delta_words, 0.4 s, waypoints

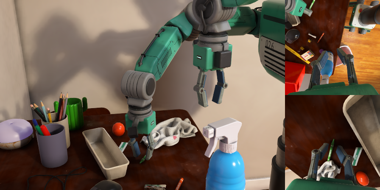R -14 491 832, 2 100 5, -90 0 45, 26. L 153 284 721, 0 100 0, 89 0 45, 28. Base. Camera 515, -1 35 94, 100 3 0

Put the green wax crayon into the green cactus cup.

R down 18 tipaway 0 B500500500
